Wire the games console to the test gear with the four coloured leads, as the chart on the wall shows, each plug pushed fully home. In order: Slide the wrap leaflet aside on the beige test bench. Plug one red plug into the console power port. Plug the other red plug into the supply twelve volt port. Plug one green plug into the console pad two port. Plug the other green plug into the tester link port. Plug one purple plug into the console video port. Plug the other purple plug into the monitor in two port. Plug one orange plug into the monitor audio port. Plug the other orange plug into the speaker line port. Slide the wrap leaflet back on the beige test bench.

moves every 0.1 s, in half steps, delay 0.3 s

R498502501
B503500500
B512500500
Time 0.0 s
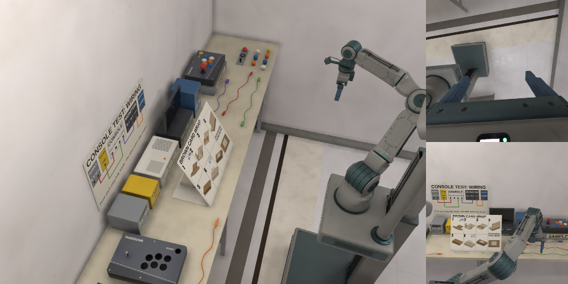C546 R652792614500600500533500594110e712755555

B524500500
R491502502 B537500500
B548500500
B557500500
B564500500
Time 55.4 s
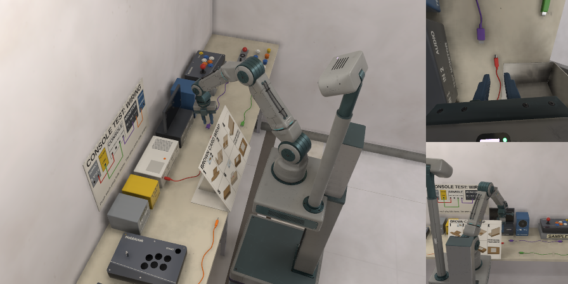C546 R498852618517599497597483483027e537737575

R512538493
R508524494
hold
R502504496
hold
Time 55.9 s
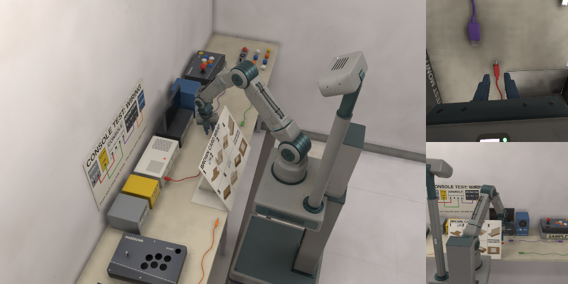C546 R501867617517599497597483483027e534742579

hold
hold
R502502499
R503506497
R503510497501500502500
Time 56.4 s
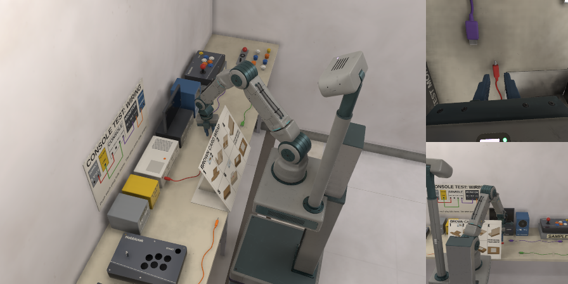C546 R501868616516599497597483483027e534743579

R502514496500500503497
R503520495501500504500
R503526495501500504500
R503524495501500504500
R502518496501500504500
R503512497501500504500
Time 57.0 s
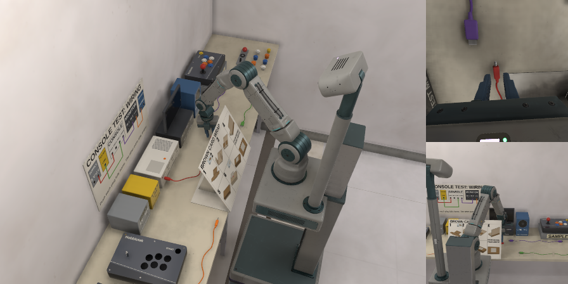C546 R501871616515599497597485483024e533744580

R503508497
hold
hold
hold
R500500497500500500493
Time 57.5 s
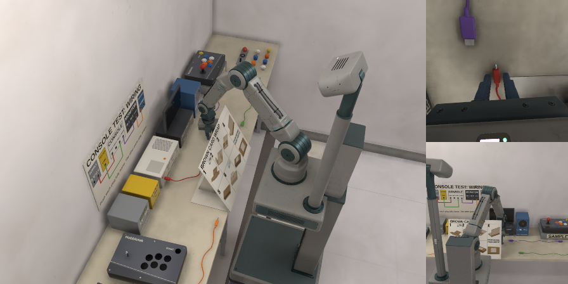C546 R502875616511599498598488483024e533745581

hold
hold
hold
R502502499500500500495
hold
R503502497500500500494
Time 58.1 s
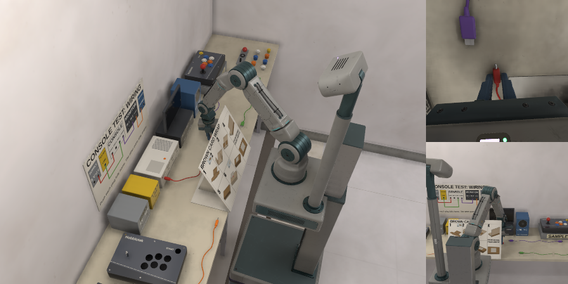C546 R502875616511599497598488483017e533745581

R503502497500500500494
R503502497500500500494
hold
R500502497
hold
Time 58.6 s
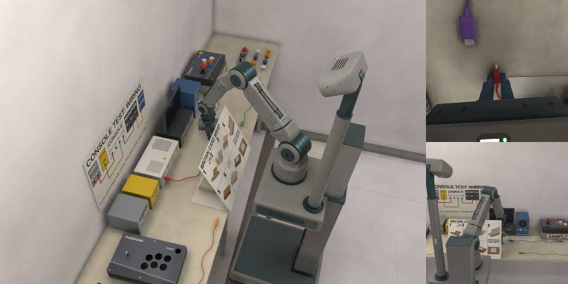C546 R502875616511599497598488483012e533745581

hold
R497496497
R495488497501498502500
R491476495
R485466492501496502500
R477454485501496502500
R471450477500494503500
R469450472500486503500
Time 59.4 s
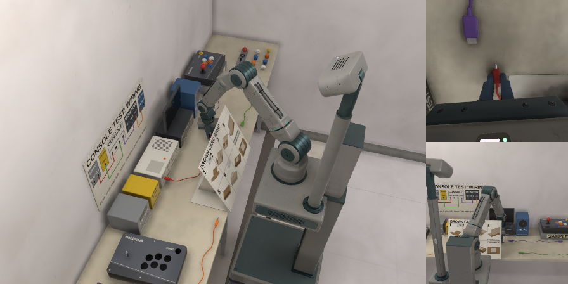C546 R501872615511599498598489484012e534744580

R469456466500478503500
R467462460501474504500
R464466454501474504500
R462470448498474504500
R461472444498472504500
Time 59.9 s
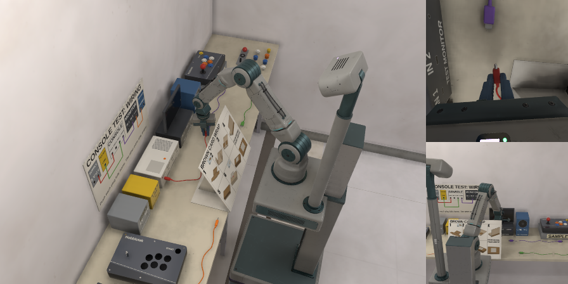C546 R494861610509600499599491494012e536737574

R462474438498472504500
R465476436500472503500
R468476433501472504500
R469478435501474504500
R473478436498472504500e505490488
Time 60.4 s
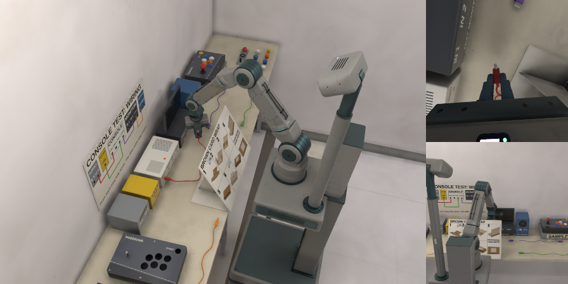C546 R484853597505600500598495518012e537733567

R474480438498472501500e505492491
R477480438498472501500
R476478434498470501500
R476476434498470501500
R475478432498472501500
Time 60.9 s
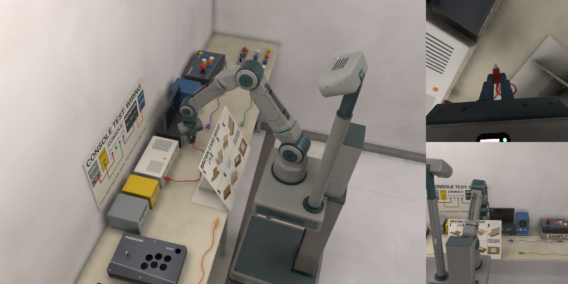C546 R475846580503600501590497543012e538730560

R476482434498472501500
R475482432498470501500
R475482432500470500500
R475484432501472502500
R478488433498472501500
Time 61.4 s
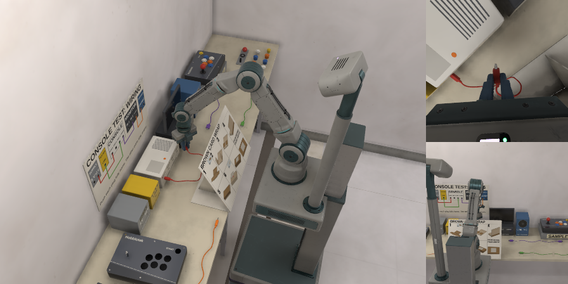C546 R469841564502600500576499565012e537728555

R478488433498470501500
R478490433498470501500
R478494433498472501500
R477496435498474501500
R476498437498478501500
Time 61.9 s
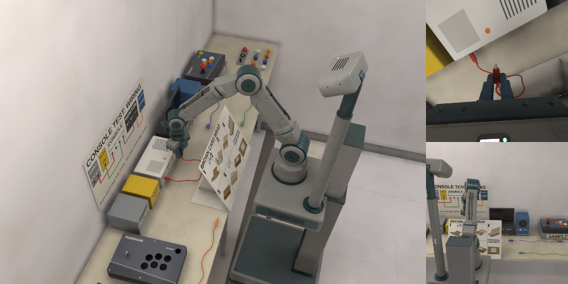C546 R463836547501600500557500582012e535729550

R476504437500484500500
R476510440500490500500
R475516435500492500500e472518479
R474518431500494500500e471522477
R474522431500494500500e470524473
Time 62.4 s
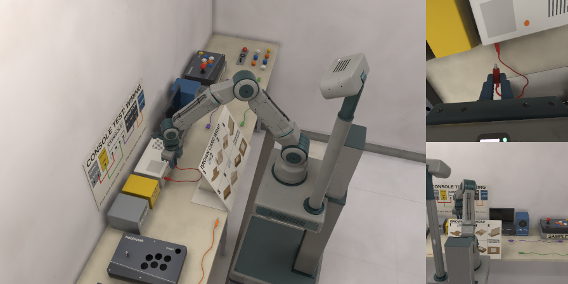C546 R458835532500600499541501591012e531731546

R475524432501494502500e470526470
R476528434498494501500e470528470
R476530437498494501500e472530469
R476532440500494500500e470532467
R477532441500492500500
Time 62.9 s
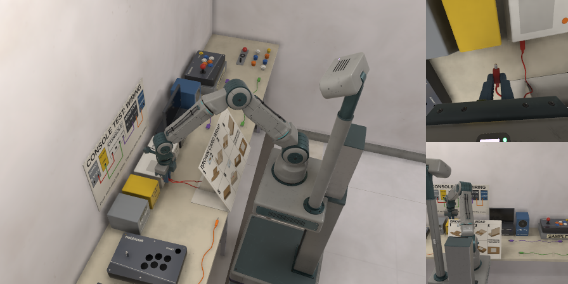C546 R451840513500600500534500594012e522739538

R480534444500492500500
R479536447498494501500
R481542449
R479548450
R480556454
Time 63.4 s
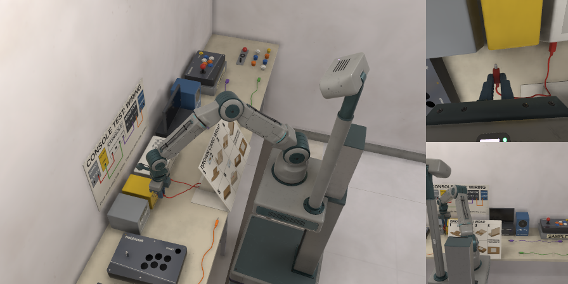C546 R446847500500600499529500596012e516746532

R481560461
R486554477
R488544492
R492530499
R493522501
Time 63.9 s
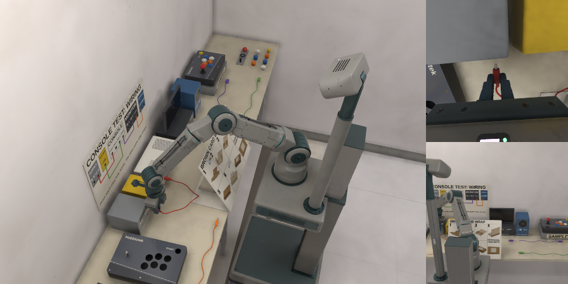C546 R441860487500600499528501596012e508758523

R496512501502500499500
hold
hold
hold
hold
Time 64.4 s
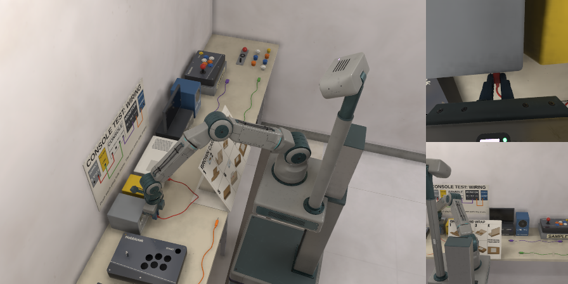C546 R440866487500600499528500596012e506762522

hold
R495504504
hold
hold
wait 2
R497504500
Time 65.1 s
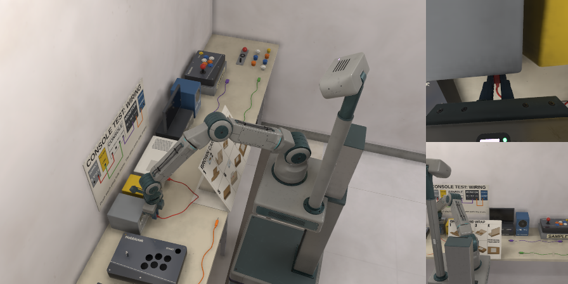C546 R440866487500600500528500596012e506762522

R494504499
R493502498
R493502498
R494502499
hold
R496504501
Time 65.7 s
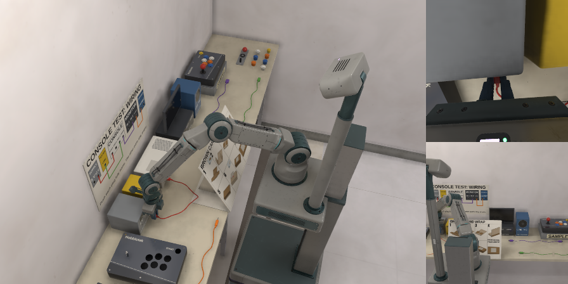C546 R439865487500600500528500596012e506763522

R494504502
hold
R494502502
hold
R496502501
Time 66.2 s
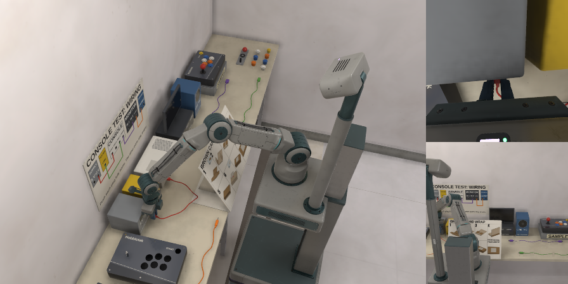C546 R438866487500600500528500596012e506763522

R496504501
R496504501
R494504502
R494504502
R493504501
R493504501
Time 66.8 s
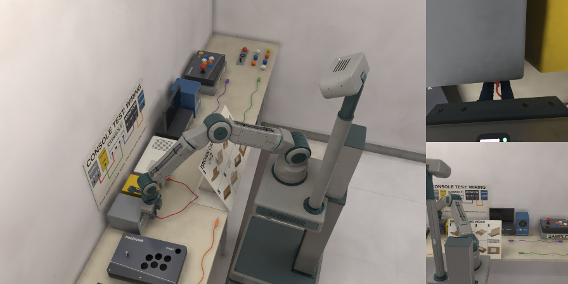C546 R438865487500600500528500596012e505764522

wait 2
R494504502
hold
R493504504
R491504502
R490504503
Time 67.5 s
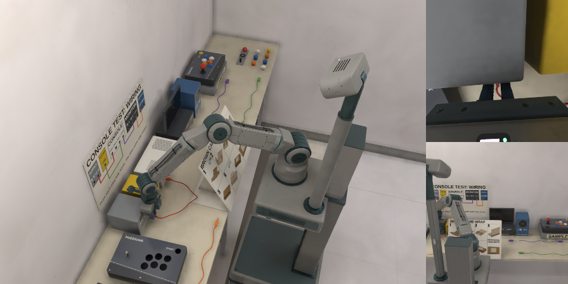C546 R437865487501600499528500596012e505765522

hold
R490504503
hold
R488504505
hold
R487504503
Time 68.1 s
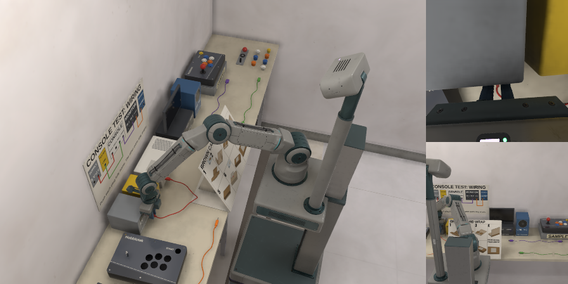C546 R437865487501600499528500596012e505765522

R485504504
hold
R485504504
hold
R488504505
